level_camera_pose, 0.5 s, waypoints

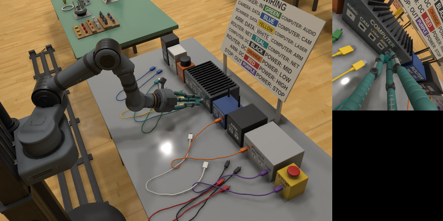R 23 909 1049, 82 42 39, 38 -91 18, 21. Base. Camera 963, -8 67 74, 99 12 0
R506727512582542539538409518021 B500500500

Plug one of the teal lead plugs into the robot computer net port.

R510727514582542539538409518009 B500499500
